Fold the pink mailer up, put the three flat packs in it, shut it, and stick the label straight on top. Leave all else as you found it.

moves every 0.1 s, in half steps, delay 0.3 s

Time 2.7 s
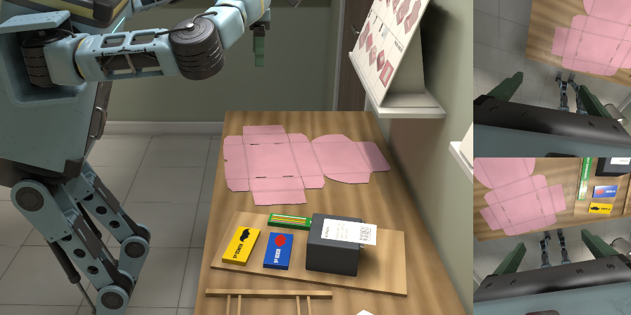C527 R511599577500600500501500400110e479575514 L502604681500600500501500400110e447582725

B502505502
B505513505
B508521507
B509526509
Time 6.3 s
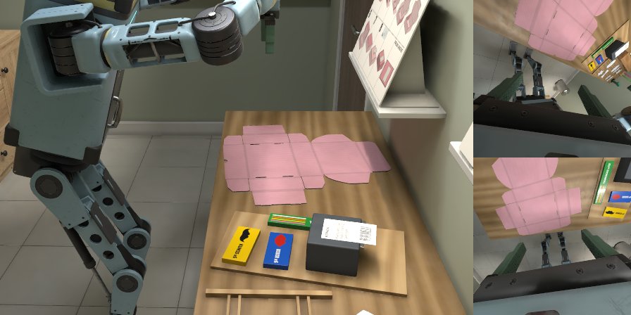C527 R518599600500600500506500400110e489574535 L498611668489580442537449422110e446588746

L494470431455466548500e493518503
L503464439454462554500e491518502
L511466447454460560500e491522504
L522464456456458564500e491520504
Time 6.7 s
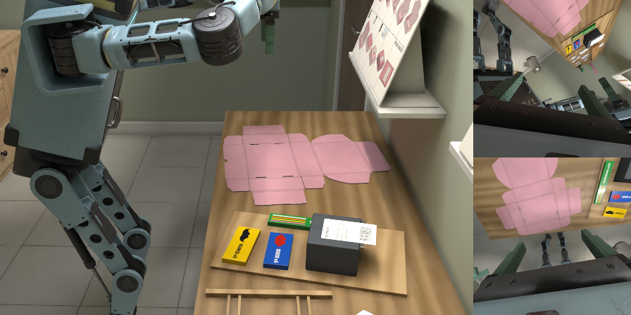C527 R518598600500600500506500400110e489574535 L496605652486552416569445454110e445592746

L532470466458458571500e491522504
L541476478459458577500e489520504
L552490489460456581500e487520503
L560502498461456586500e489520502
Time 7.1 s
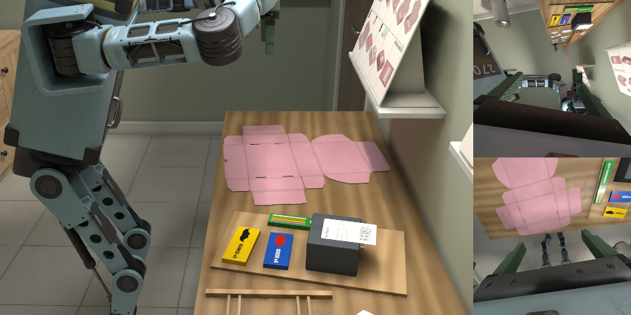C527 R518599600500600500506500400110e489575535 L500598642498516401598479495110e443596747

L568514508462456590500e492518500
L572524515462456592500e496516499
L572530517461456594500
L569538521461458596500
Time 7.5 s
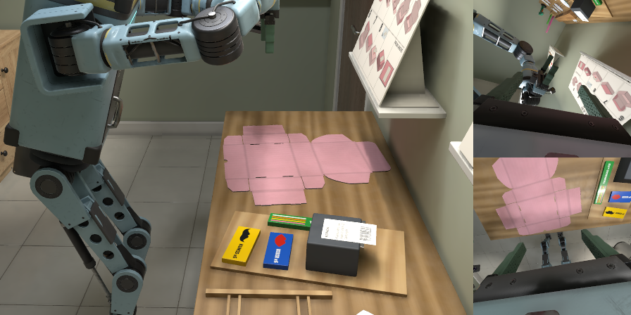C527 R518599600500600500506500400110e489574535 L513598641529496404585546524110e441600747

L564538524459458594500
L556544526458458589500
L546552526459458587500e512502492
L535560528461458586500e514496493
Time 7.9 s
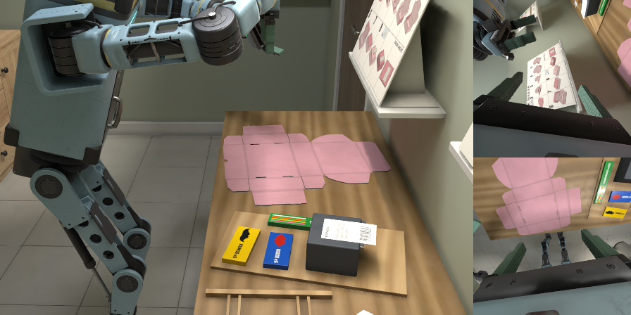C527 R518599600500600500506500400110e489574535 L528606646560502420523595519110e443602746

L523562527462456582500e512498492
L509570526465454578500e512500492
L498572526467454577500e512500492
L489576524470454573500e512502490
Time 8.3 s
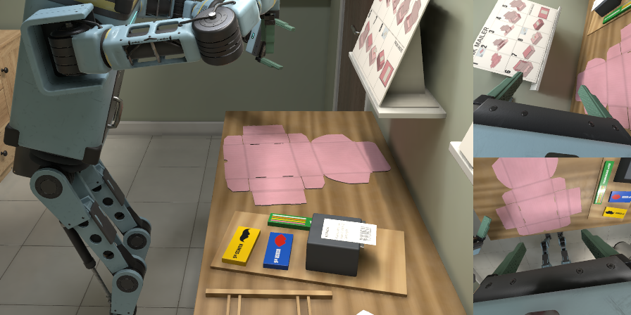C527 R518599600500600500506500400110e489574535 L536619652575525439458589485110e445602744

L478570524473452570500e512498490
L468568524478452567500e512498492
L459564522483452562500e512500492
L453558519485452558500e512500492
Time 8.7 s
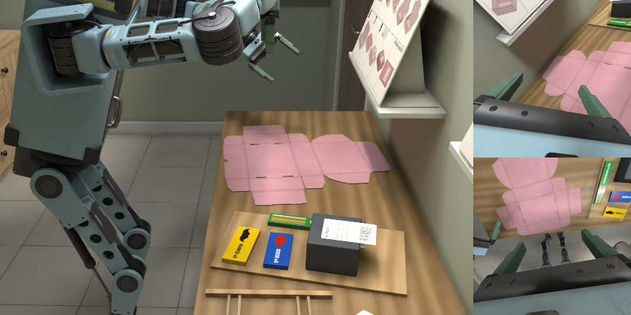C527 R518598600500600500506500400110e489574535 L534635657571555456430548447110e448602743

L449552520488454555500e510500492
L445548519493456552500e510500492
L443540518498458547500e510498492
L443534518501462543500e510498492
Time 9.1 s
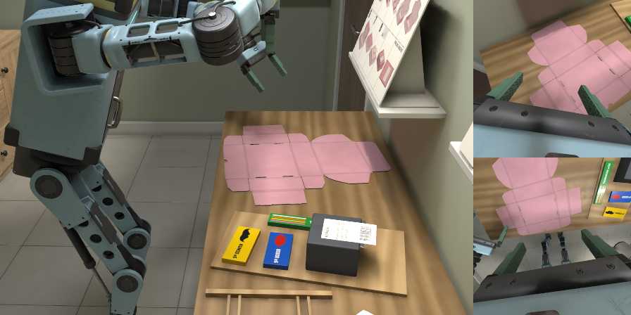C527 R518599600500600500506500400110e489574535 L524648662554579471442509419110e450603741

L445526517502464539500
L448520515505466536500
L452516516505470532500
L454512515506474528500
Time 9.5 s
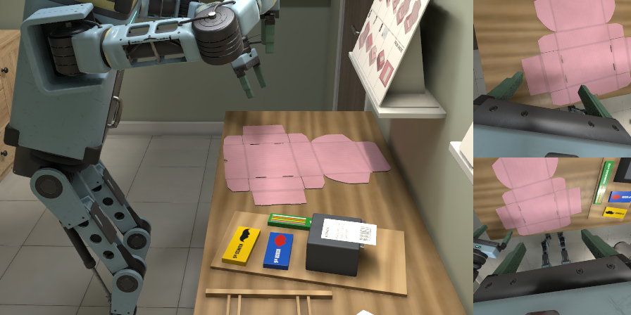C527 R518599600500600500506500400110e489574535 L511656666532593483470494405110e451603740

L458508514507476524500
L463506512508480522500
L469504510508484518500
L476502509507486514500
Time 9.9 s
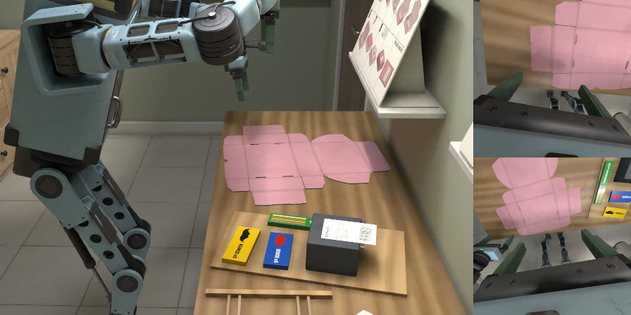C527 R518599600500600500506500400110e489574535 L501659669513599493492494401110e452603739

L480500506506488511500
L485500505505492507500
L491500504503496505500
hold
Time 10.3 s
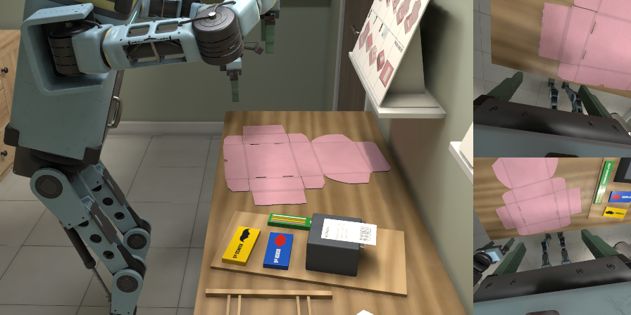C527 R518599600500600500506500400110e489574535 L495659671502600499504499400110e453603738

L500500500
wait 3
R500500502
R497502505504502501500
R496504511507504504500
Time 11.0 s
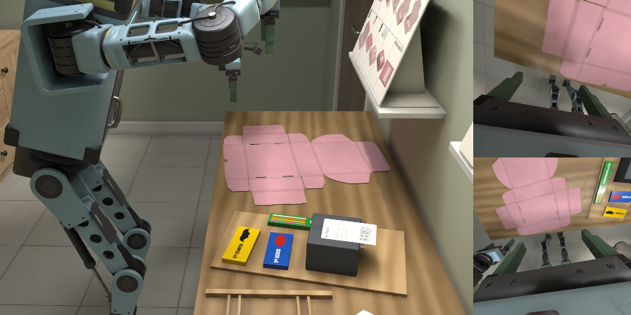C527 R518599600500600500506500400110e489574535 L494659672500600500506500400110e454603738

R493506515509506504500e499502494
R490506520513508507500e499500494
R486504526516508510500e499504494
R483504531520510510500e500506492
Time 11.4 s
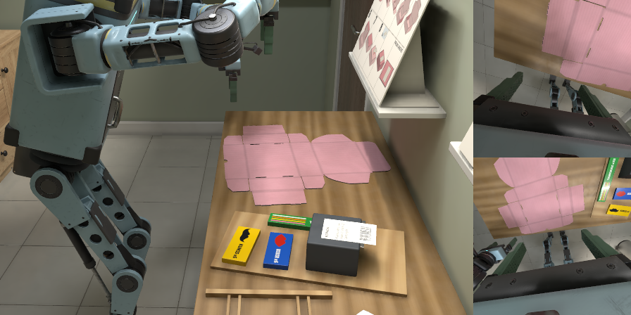C527 R517600602498600505503505400110e489575535 L494659672500600500505500400110e454603738

R480506535522514513500e498508489
R478504538523518515500e498510489
R474498544526520520500e498510489
R472496545529522525500e499512487
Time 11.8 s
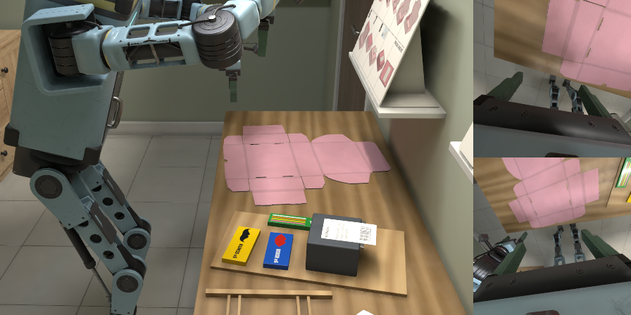C527 R513601608491598519494519402110e489576533 L494659672500600500506500400110e454603738

R469488549531524529500e497512485
R469482551532526533500e497512485
R469476551531530537500e497514483
R471468549532532544500e496514481
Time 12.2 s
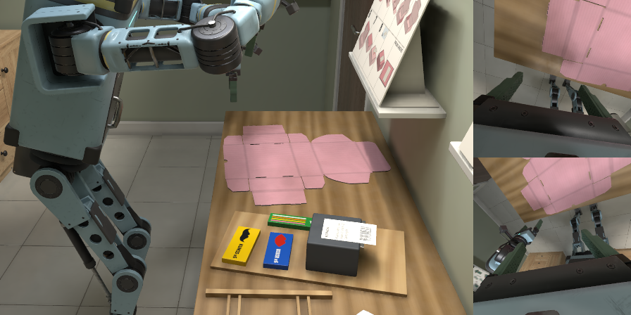C527 R507599619479588542473536411110e488579530 L494659672500600500506500400110e454603738

R473460547532534550500e496516483
R478452544531536556500e494516480
R485446540530538560500e494518478
R494440536531538566500e494520478
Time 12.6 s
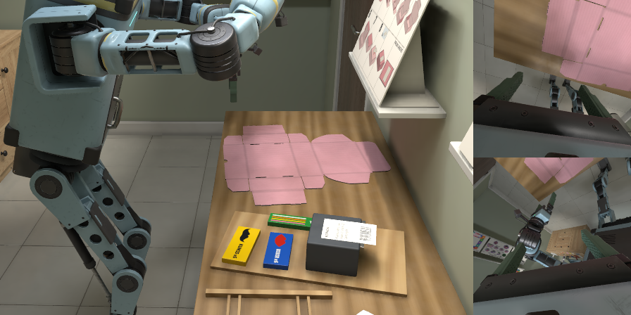C527 R500593630467566567440540431110e487581527 L494659672500600500506500400110e454603738

R506436528530538572500e492518478
R516436522526538577500e492518480
R530438513525538583500e490520478
R544444505526536587500e490520478
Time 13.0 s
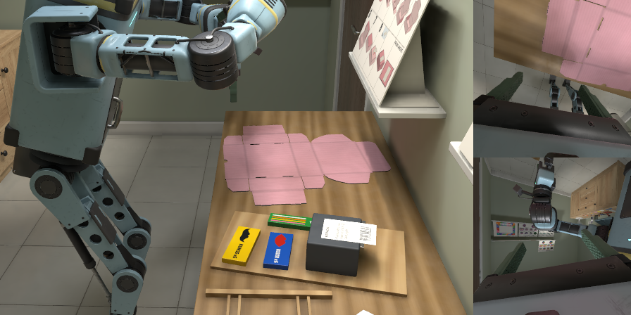C527 R499580638465531589409513460110e486585522 L494659672500600500506500400110e454603738

R558450496525536591500e490520478
R570464488525536593500e490520479
R580478480525536595500e488520479
R586496471524534597500e488518479
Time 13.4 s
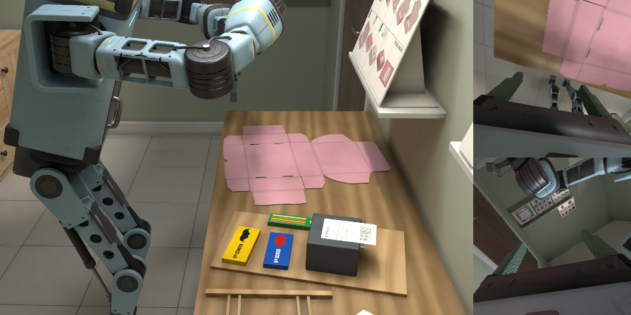C527 R508567639484496599412455484110e484588518 L494659672500600500506500400110e454603738

R590516464524534599500
R589534458524534599500
R586552451524534599500
R579572447524536599500
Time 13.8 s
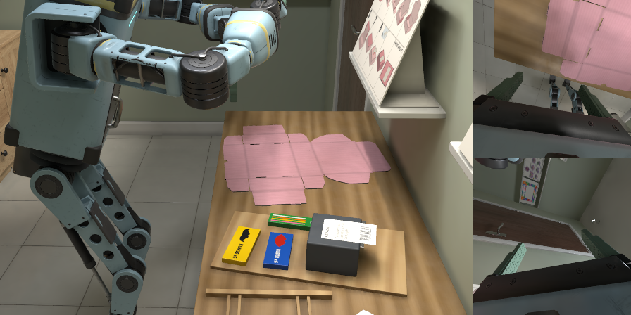C527 R527566633521480596463408489110e481592513 L494660672500600500506500400110e454603738

R567588443522538597500
R552602440519538592500e486512479
R538614437518540590500e486508479
R520620435516542587500e486508481
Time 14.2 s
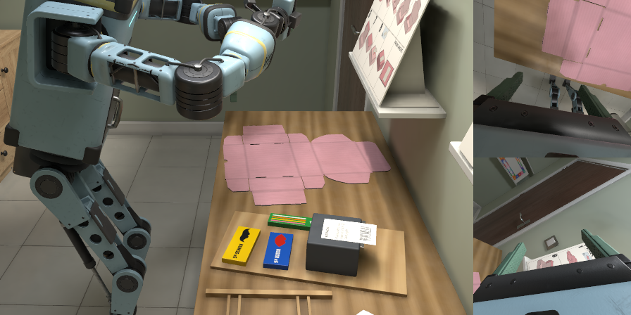C527 R544581622557494582531409472110e479596508 L494659672500600500506500400110e454603738

R504622433515542585500e485510483
R488622432511542580500e485510483
R471620433506542577500e487508483
R457614435503542572500e489506485
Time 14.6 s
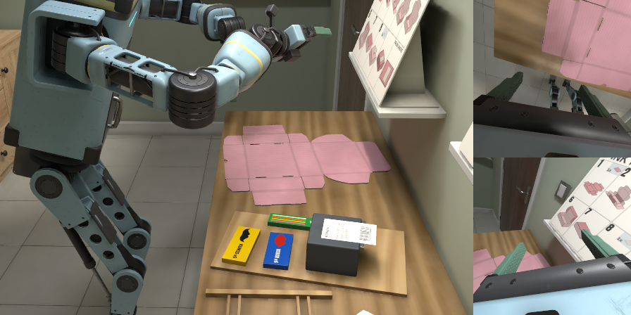C527 R549607607572530563568450446110e475599504 L494659672500600500506500400110e454603738

R446606437500542567500e488506487
R440594438497540563500e488506487
R433582441496538558500e490506488
R428574444493536554500e490506488
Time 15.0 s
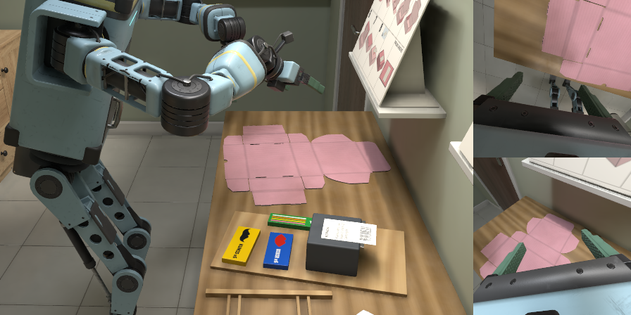C527 R540632592562567542562491422110e472601500 L494659672500600500506500400110e454603738

R427560448490532547500
R429548450489530543500
R430542454487528540500
R435534459486524536500
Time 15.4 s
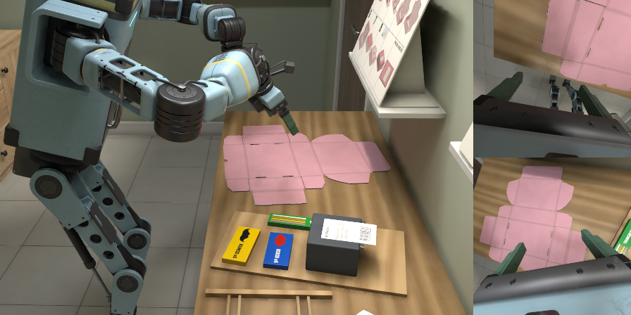C527 R525649580539589524538508408110e470602497 L494659672500600500505500400110e454603738

R442526465487520530500
R449518469488518526500
R457512472489514522500
R464510478492510517500
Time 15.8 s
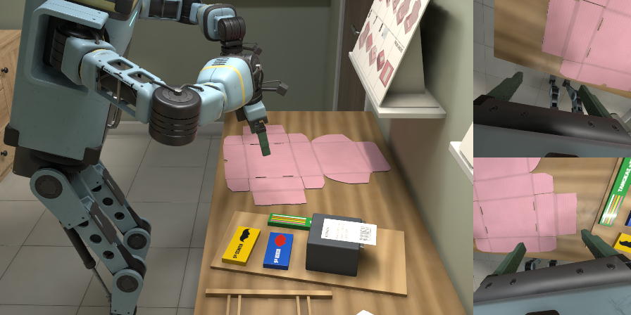C527 R510657570516598509518507402110e468603496 L494659672500600500506500400110e454603738

R471506484493508513500
R480504488494508511500
R487502493
hold
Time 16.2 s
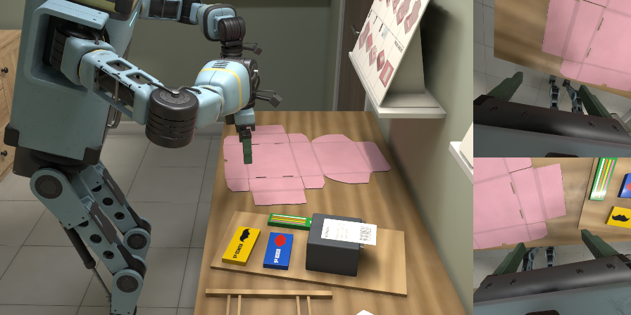C527 R501659565503600502508502400110e467603494 L494659672500600500506500400110e454603738

hold
R500516502500500502471 L501510478500500500491
R497530503500500502460 L500522453500500500475e529510469
R495538505500500500460 L499534428
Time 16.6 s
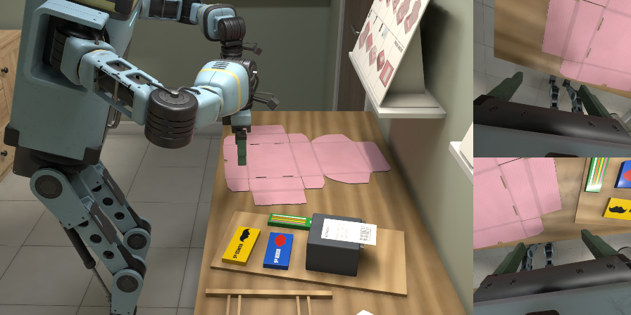C527 R500659564500600500506500400110e466604494 L494659672500600500506500400110e454603738

R495536505500500500460 L500538414500498500477
R493538505500500500460 L499542408
R497538505500500500460 L502544406500500500481
R498544502500500500463 L502544404
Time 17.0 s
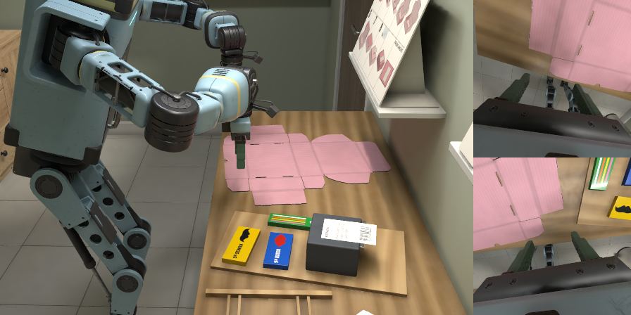C527 R499667565499600500506500400059e466607495 L494666657500600500506500400071e462608728

R502548502500500500470 L501548408498500500489e529530420
R503552503 L505560428e519530432
R506552501 L509570449e507534448
R504544501 L509566475
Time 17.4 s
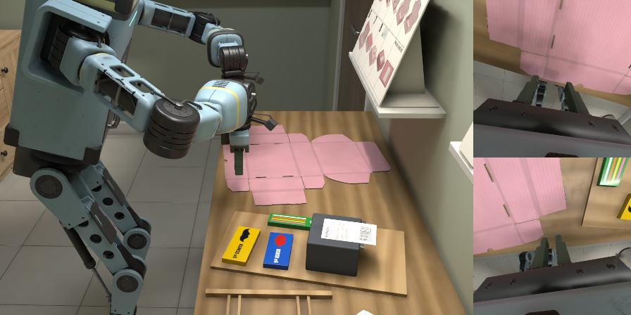C527 R498676566499600500506500400001e466611497 L494676637500600500506500400044e470616710

R506530501 L509548494
R504518501 L506528501
R502508500 L502514500
hold
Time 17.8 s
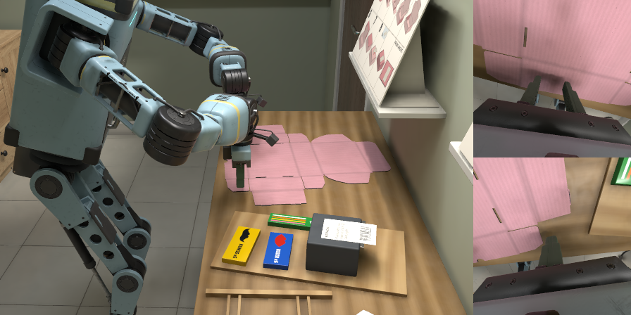C527 R500686566499600500506500400000e466616499 L496690630500600500506500400044e471622702

hold
R500500500
hold
R500504502
R501520506 L500506500
R502534511 L502512498
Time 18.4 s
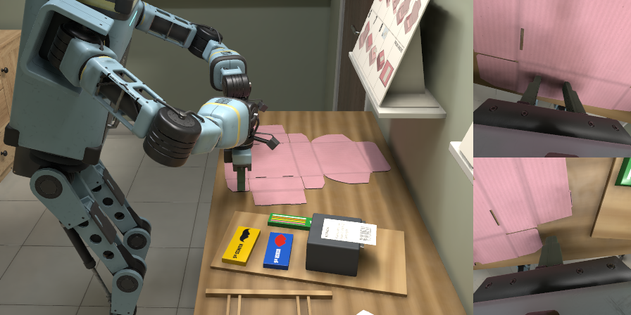C527 R500687566499600500506500400000e466616499 L496691630500600500506500400044e470623701

R502532511 L502516498
R502520509500500498500 L502518498500500498500
R500510510 L500524500
R499506514 L500528500
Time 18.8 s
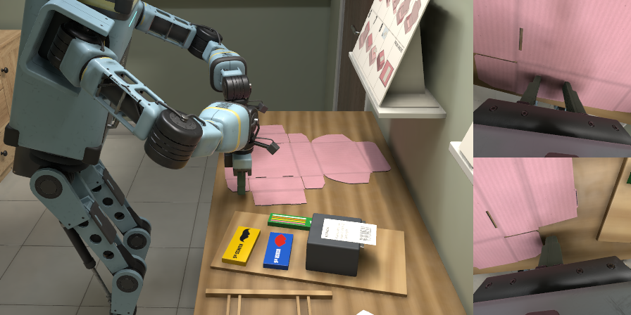C527 R500692568499600500506500400000e466619502 L497692630500600500506500400044e470623701

R499504516 L500530500
R501504516e510498510
R501498513
R502494511504500501500
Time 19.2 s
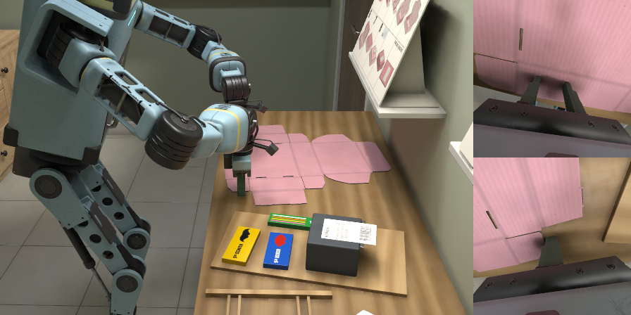C527 R500693570500600499506499400000e467620503 L497692630501600500506500400044e470623701

R502488509518500502500
R502484509532498503500
R502484511538498502500
R501482513538500502500
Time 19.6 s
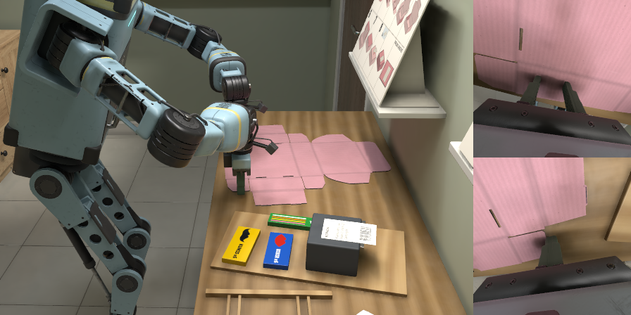C527 R500692570499600504505504400000e466619502 L497692630501600500506500400044e470624701

R501478515538500502500
R502476519538500502500
R501474525536500502500
R501470533531500500500
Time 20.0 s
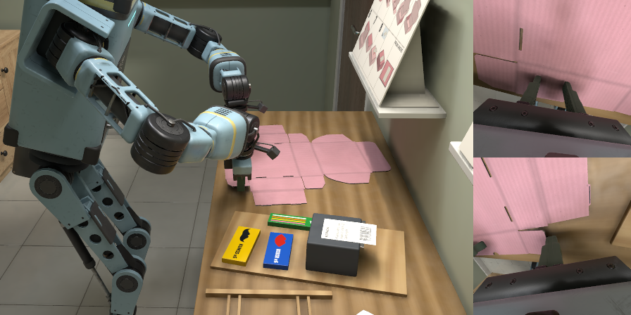C527 R500688571498595530505531405000e459618493 L497692630501600500506500400044e470624701

R499470541518498502500
R500474547
R498484557502500500500
R497494563
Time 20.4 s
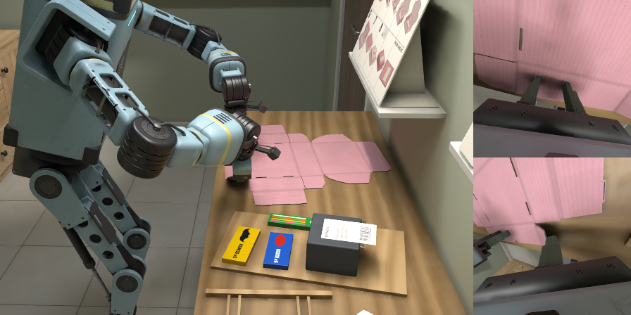C527 R499682576497587549505549413000e455617490 L497692630501600500506500400044e470623701

R500496559e530508533
R500504557
R501518553
R502532547
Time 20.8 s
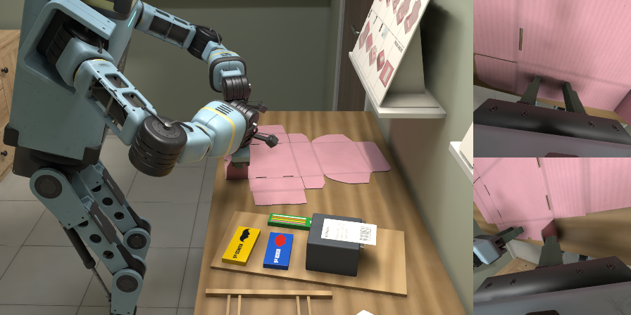C527 R498679589497587550505550413000e461619496 L497692630501600500506500400044e470624701

R502542537
R501544525
R501536515
R503526507
